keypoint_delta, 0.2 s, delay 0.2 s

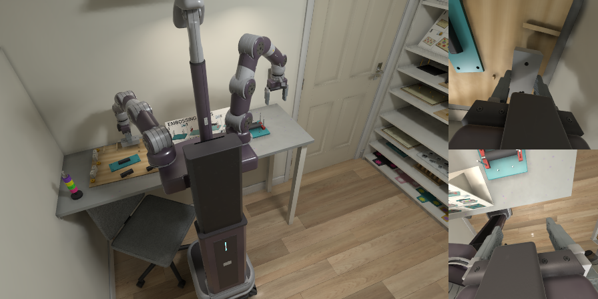R 240 764 1299, 0 100 0, 94 0 33, 94. L -651 1026 1351, -1 100 1, -31 -1 95, 49. Base. Camera 1094, -3 65 76, 100 5 0

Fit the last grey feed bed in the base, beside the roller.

R500500500 L510466475502500488497499507 B500500500
